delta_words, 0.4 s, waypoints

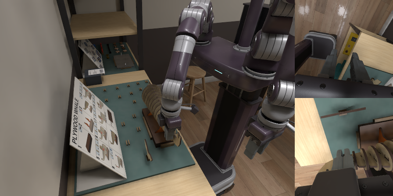R 81 562 504, 0 100 0, -27 0 96, 5. L 330 479 364, -1 100 0, -90 -1 -44, 32. Base. Camera 708, -1 59 80, 100 1 0

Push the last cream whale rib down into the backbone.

R left 1 away 1 open 15 L right 0 B500500500
